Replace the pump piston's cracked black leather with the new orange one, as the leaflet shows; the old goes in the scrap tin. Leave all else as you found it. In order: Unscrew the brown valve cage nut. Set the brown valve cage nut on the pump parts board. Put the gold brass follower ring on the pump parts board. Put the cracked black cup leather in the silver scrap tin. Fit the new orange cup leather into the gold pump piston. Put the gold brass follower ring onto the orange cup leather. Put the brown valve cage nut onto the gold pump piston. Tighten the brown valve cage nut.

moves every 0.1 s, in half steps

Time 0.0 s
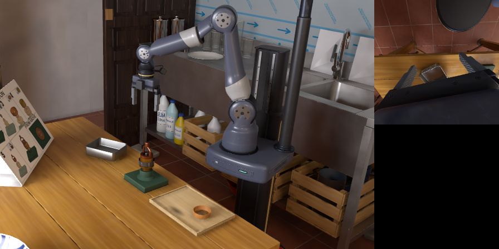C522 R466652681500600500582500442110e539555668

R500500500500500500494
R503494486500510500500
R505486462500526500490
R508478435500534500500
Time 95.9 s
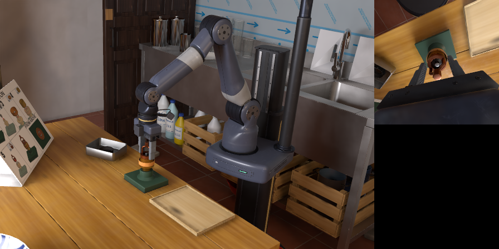C522 R474671604500600500568500427056e530561640

R502498501500392500500
R502498501499400502500
R502498501499436502500
R500500500500476500500
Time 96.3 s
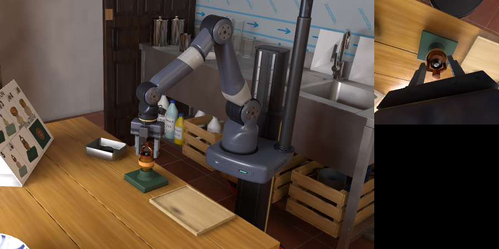C522 R474671603500600500597500477056e531561640

R499500502
R501500503500502500477
hold
R502498501500500500500
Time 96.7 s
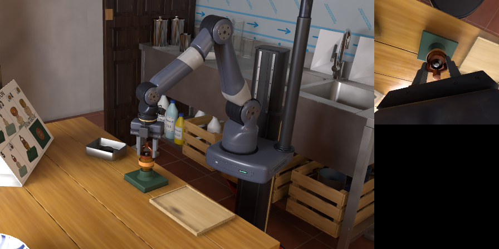C522 R474671604500600500597500476046e531561640

hold
hold
hold
R500498500500542500500
R500498500500582500500
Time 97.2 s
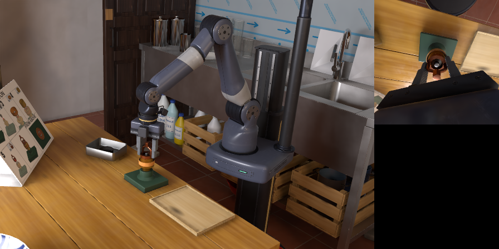C522 R474671604500600500590500456045e531561640

R500498500500598500500
R500498500500598500500
R500498500500600500500
R500498500500600500500
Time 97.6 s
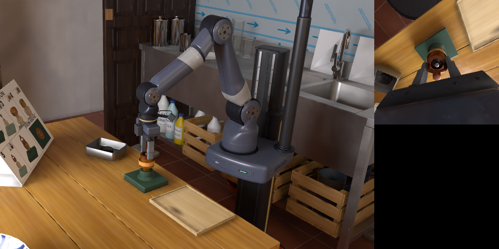C522 R474671604500600500546500411045e531561640

R500498500500600500500
R499498502500598500500
R499498502500600500500
R499498502500600500500
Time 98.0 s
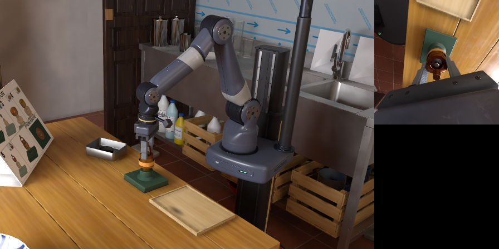C522 R474671603500600500465500406045e531561640

R499498502500598500500
R499498502500600500500
R501498503500602500500
R501498503500598500500
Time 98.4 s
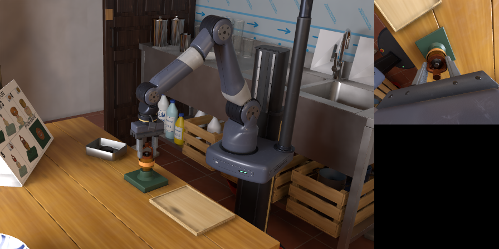C522 R474671603500600500410500455045e531561640

R501498503500586500500
R501498503500574500500
R501498503500560500500
R501498503500548500500
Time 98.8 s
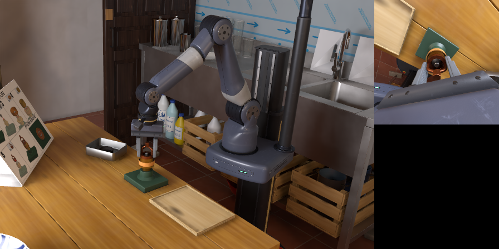C522 R474671603500600500400500505045e530561640

R501498503500536500500
R501498503500530500500
R501498503500520500500
hold
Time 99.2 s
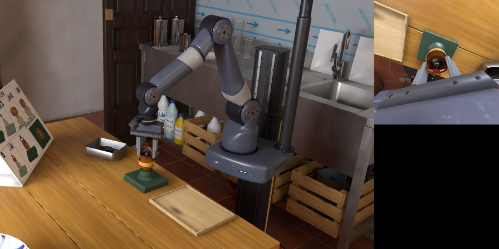C522 R474671603500600500402500521045e530561640

hold
R501498503500504500521
hold
hold
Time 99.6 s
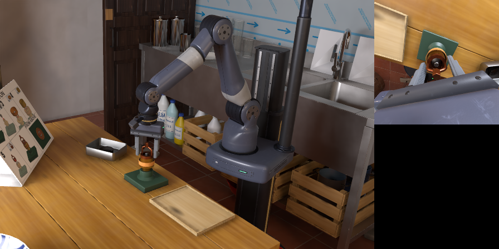C522 R474671604500600500402500522060e531561640

hold
hold
hold
R502496501
R502476501
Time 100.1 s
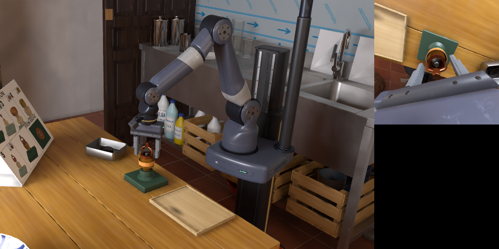C522 R474671604500600500403500523066e531561640

R502452501500500500506
R502428501
R504418504500500500519
R520420514
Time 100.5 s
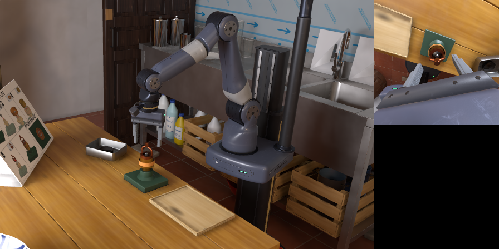C522 R475657604500600500403500523081e537558644

R535432524501500498519
R548450533
R554468536
R547482532
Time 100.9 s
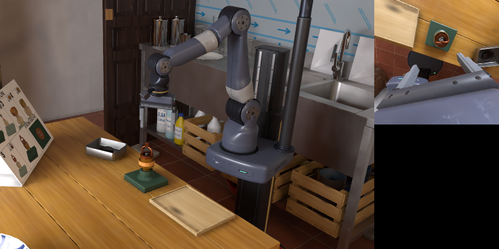C522 R484646610500600500403500523100e549553652

R535492524
R518498513
R506498505
hold
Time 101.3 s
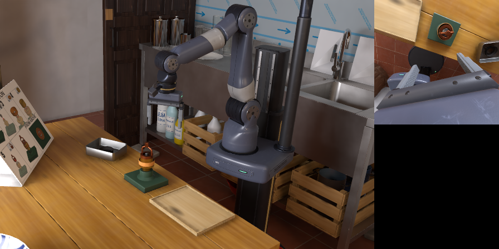C522 R489645613500600500403500523100e553552655

hold
hold
hold
hold
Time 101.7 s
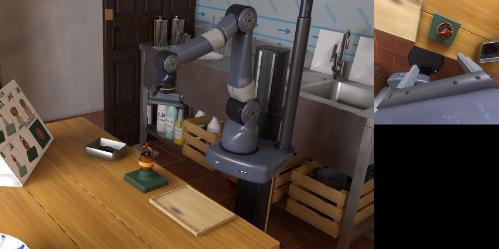C522 R489645613500600500403500523100e553552655

hold
hold
hold
hold
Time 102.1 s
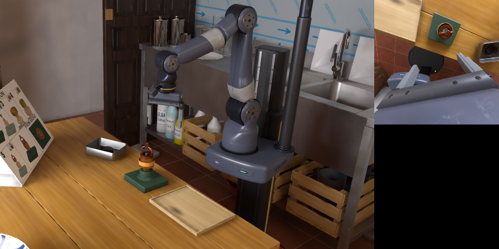C522 R489645613500600500403500523100e553552655

done
